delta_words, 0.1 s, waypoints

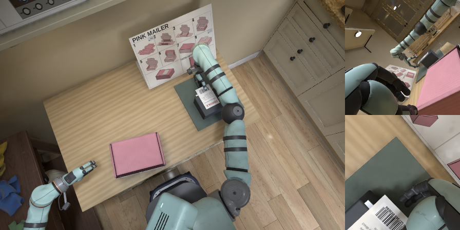R 145 974 416, 36 61 -70, -28 79 55, 58, tips 12 4 105, 18 75 106, 3 75 105. L -344 926 25, 42 82 38, -61 57 -54, 17, tips 13 -25 105, 18 -54 105, 4 -54 105. Base. Camera 1940, 0 96 27, 100 0 0

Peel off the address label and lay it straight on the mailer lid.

R right 1 down 5 near 1 tipnear 2 ccw 1 tipright 1 close 1t501501500i500499500m500499500 L right 0 tipaway 0 open 1t500500500i501500501m500500500 B500500500
